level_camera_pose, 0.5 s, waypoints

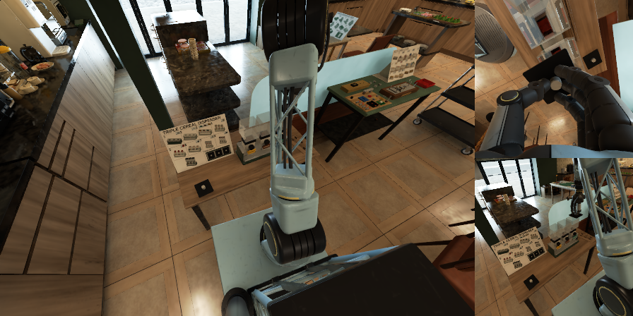R 304 552 786, 0 100 3, 9 -3 100, 19, tips 0 -18 175, 30 10 176, 0 24 179, -30 13 176. Base. Camera 937, 0 80 59, 100 0 0
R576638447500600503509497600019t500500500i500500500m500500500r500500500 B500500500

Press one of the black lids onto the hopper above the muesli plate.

R583638451500600504514496599003t500505499i500499499m500487496
